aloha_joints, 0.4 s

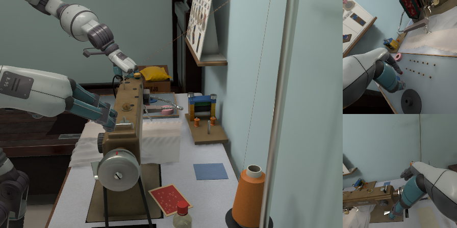R joints 11 31 32 112 71 -84 21, 552 -452 306, 13 70 -71, 98 -18 0, 119, tips 21 -14 152, 30 130 154, 6 130 155. L joints 27 67 -48 118 30 -39 24, 539 305 78, 16 9 -98, -84 54 -8, 17, tips 22 -31 153, 23 -84 155, 9 -54 93. Torso joints 556. Base. Camera 750 -984 547, -3 91 -41, 100 3 -2
[0.464, 1.176, -0.842, 2.060, 0.531, -0.678, 0.423, 0.15, 0.022, -0.031, 0.153, 0.023, -0.084, 0.155, 0.009, -0.054, 0.093, 0.192, 0.548, 0.559, 1.951, 1.244, -1.470, 0.369, 1.00, 0.021, -0.014, 0.152, 0.030, 0.130, 0.154, 0.006, 0.130, 0.155, 0.556, 0.000, 0.000, 0.000]

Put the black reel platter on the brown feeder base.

[0.338, 1.294, -0.817, 2.067, 0.466, -0.540, 0.492, 0.14, 0.022, -0.031, 0.153, 0.023, -0.084, 0.155, 0.009, -0.054, 0.093, 0.193, 0.550, 0.557, 1.950, 1.242, -1.470, 0.369, 1.00, 0.021, -0.013, 0.152, 0.030, 0.130, 0.154, 0.006, 0.130, 0.155, 0.556, 0.000, 0.000, 0.000]
